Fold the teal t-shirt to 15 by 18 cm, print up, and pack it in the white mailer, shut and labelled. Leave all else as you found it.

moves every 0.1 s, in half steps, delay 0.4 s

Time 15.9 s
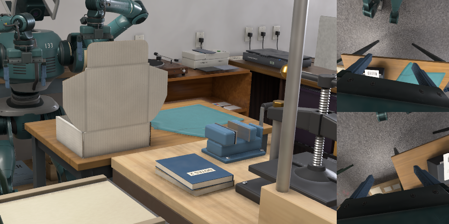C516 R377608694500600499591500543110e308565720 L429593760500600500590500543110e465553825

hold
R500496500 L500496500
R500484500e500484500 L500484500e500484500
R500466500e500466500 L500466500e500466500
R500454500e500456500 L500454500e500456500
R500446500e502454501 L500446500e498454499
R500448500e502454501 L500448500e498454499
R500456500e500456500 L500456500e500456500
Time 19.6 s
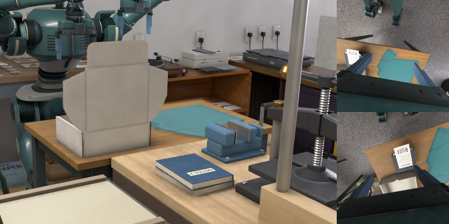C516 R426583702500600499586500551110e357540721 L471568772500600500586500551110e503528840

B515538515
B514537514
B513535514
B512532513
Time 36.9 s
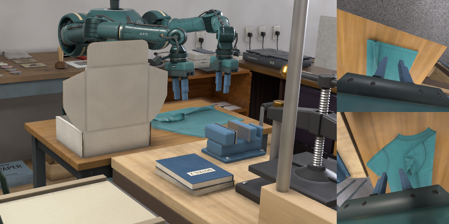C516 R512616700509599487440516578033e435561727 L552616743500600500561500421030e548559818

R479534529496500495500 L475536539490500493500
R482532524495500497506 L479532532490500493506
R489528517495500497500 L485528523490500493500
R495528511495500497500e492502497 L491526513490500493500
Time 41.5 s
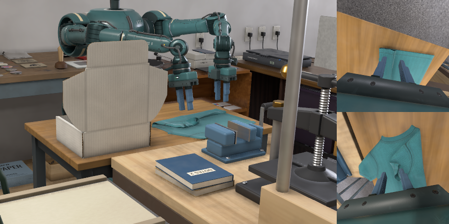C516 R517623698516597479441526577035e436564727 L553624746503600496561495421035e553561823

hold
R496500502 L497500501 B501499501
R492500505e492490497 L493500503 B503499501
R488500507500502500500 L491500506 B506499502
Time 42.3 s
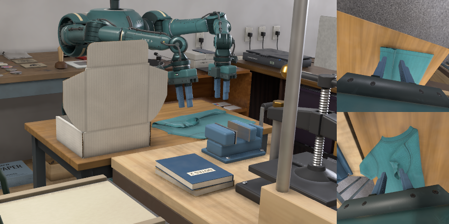C516 R516622699515597480441526577035e435563725 L552624746503600496561495421035e553561823

R475500517502502501500 L479500515500502500500 B515498506
R474500519500504500500 L477500516500504500500 B515498506
R474500519500504500500 L477500516 B515497506
R474500519 L477500514 B514497507
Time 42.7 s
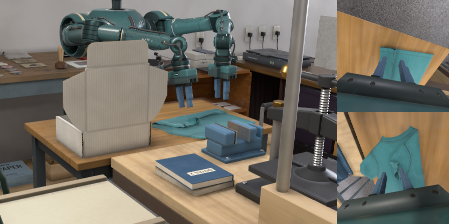C516 R517622698516597479441526576035e434561718 L553624746503600496561495421035e557558822

R475500517502502501500 L480500513502502501500 B513497506
R479500515 L482500512 B512498505
R482500512500502500500 L485498512500502500500 B510498504
R486500510 L487498508 B508499504
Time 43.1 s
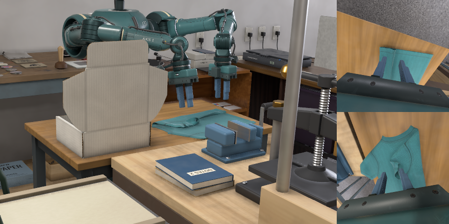C516 R517622698516597480441526577035e434560711 L553624745503600496562495421035e562557821

R490500508 L491500506 B505499503
R495500504 B503499501
hold
hold
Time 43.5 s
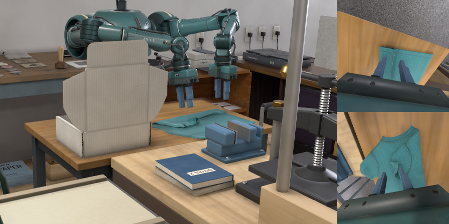C516 R517622698516597480441526577035e434559705 L553624745503600496561495421035e565557821

hold
hold
R500500500
hold
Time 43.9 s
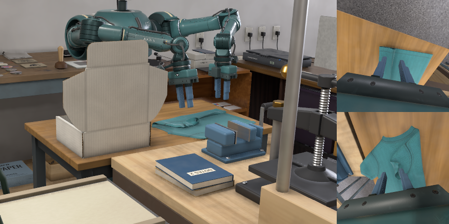C516 R517622698516597480441526577035e434559705 L553624745503600496562495421035e565557820

hold
R499508502503500502497 L497508501
R498516503507500504500 L494516501502500501497
R499524504509500508495 L494522501
R498526506511500509489 L494524501503500502497
R498528506512500510500 L492528502
R498528506513500509495 L491530503503500502500
R498530506513500509500 L491528503
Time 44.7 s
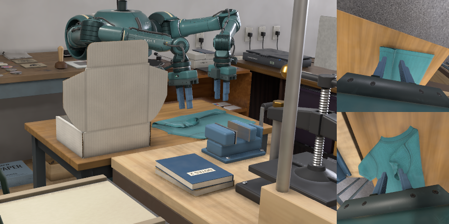C516 R517624698514598483441522577028e436561705 L552626745503600497562496421032e565558820

R497528505512500510497 L492526502501500503497
R497524505511500509500 L493522500501500503500
R499518504507500507500 L496518499502500501500
L497510501
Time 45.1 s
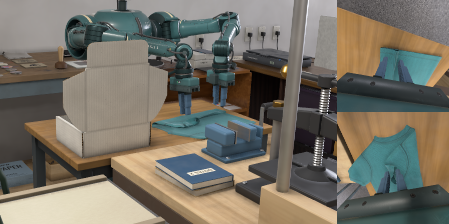C516 R516631700506599492439510579016e439565705 L551632746501600499562499421029e565561818

R500502500
hold
hold
L500500500
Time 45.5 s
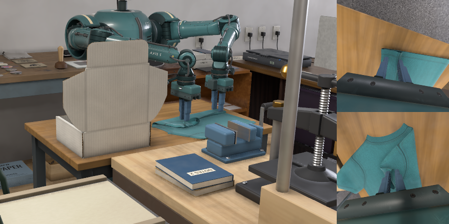C516 R516635701500600499439501579013e442568706 L549636746500600500562500421026e565564817

R500502500 L500502500
R499514502494500494500 L500510500
R499526502489500491500 L500516500
R498520499 L498512499
hold
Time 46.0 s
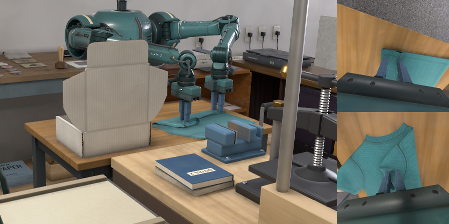C516 R516635701500600499439501579013e442568706 L549636746500600500562500421026e565564817

hold
hold
R501502498500500500505 L501502498500500500504
R503502495500500500511 L502502497500500500508
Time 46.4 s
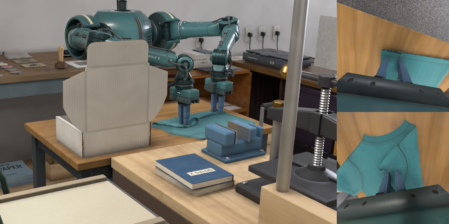C516 R516639701505600494439507579013e440569705 L549638746500600500562500421026e565565817

R506502494502500501500 L502502497
R505502496503500502505e511496505 L504502498500500500504
R505500496503500502500 L504502498e498496496
R503500495503500502505 L502502497e496492495
R503502495 Le498496499
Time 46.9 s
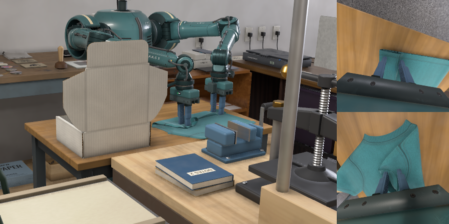C516 R516639700504600495439507579024e441570705 L550639745500600500562500421034e565565817

R503502495502500501506
R503500495 L503500499
R503500495501500503505
R505500496
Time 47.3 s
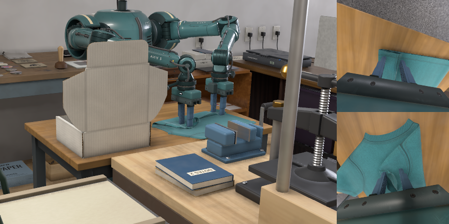C516 R517639699503600497439504579034e443569706 L550639745500600500562500421038e565564816

R505502496502500501505
R504502493
R504500493502500501506 L500502500
R504498493
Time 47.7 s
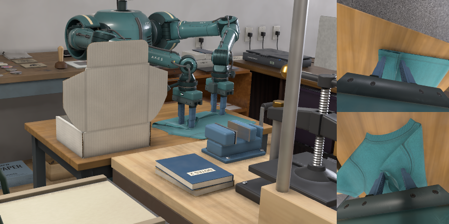C516 R518639698501600498439503579045e444570707 L550639745500600500562500421038e565564816

R505500496500500500505
R505500496
R503500495500500500505
R503500495
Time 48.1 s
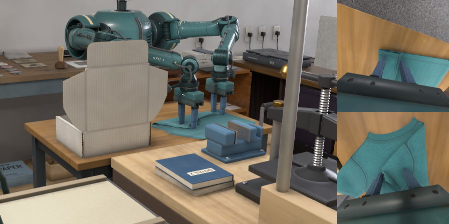C516 R519639697501600499439501579056e445571707 L550639745500600500562500421038e565564816

R503500495
hold
hold
hold
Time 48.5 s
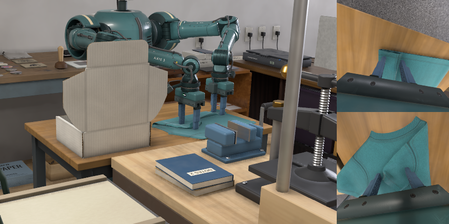C516 R520639696501600499439501579066e446571708 L550639745500600500562500421038e565564816

hold
R501502498
R500504500 L500502500
R496504507 L497502505
R491502511 L492502509
R486500515 L489502514
R485500516 L486502515
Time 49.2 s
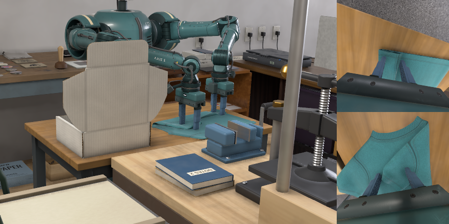C516 R520639695501600499439501579066e447571708 L550639745500600500562500421038e565564816

R482500520 L485502516
R481500521 L484502518
R480502523 L482502520
R480502523 L481502521
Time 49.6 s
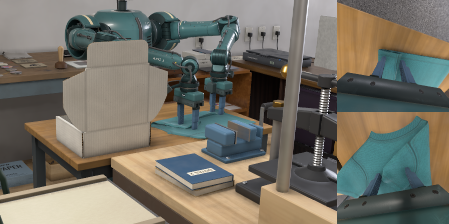C516 R518640698501600499439501579066e444571706 L549639747500600500562500421038e565564818

R479502525 L479502522
R478502526e484488495 L479500522
R478502526 L480500523
R476502525 L480502523
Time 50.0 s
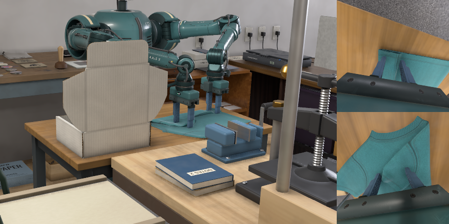C516 R514640703501600499439502579066e439570705 L545639751501600500562500421038e567563820

R476502525 L480500520e504494512
R478502526 L480500520e502488511
R478502526 L481500521
R479502525 L481500521501500503500
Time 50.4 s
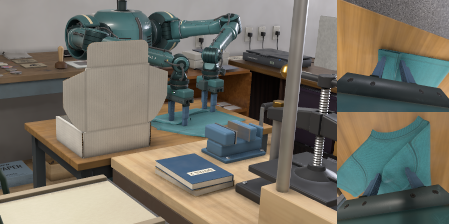C516 R509640708501600499439502579066e435568704 L541639756501600500562500421038e568562823

R479502522 L482500520
R480502520 L484500518
R481502521 L485500516
R484502518 L486500515
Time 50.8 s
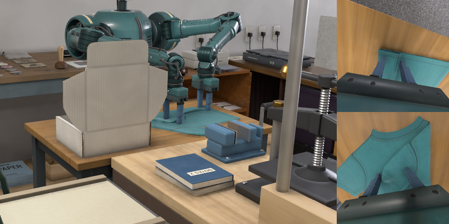C516 R505640714501600499439501579066e432567703 L537639760501600500562500421038e568561825

R486502515 L487502513
R490502512 L491500511
R495502508 L493500507
hold
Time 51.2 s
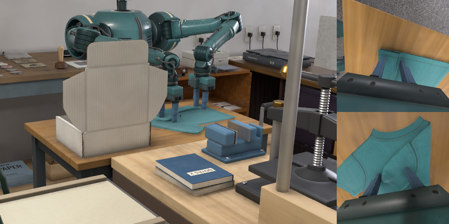C516 R501640719501600499439501579066e429567702 L533639764500600500562501421038e569560827

L500502500
hold
hold
hold
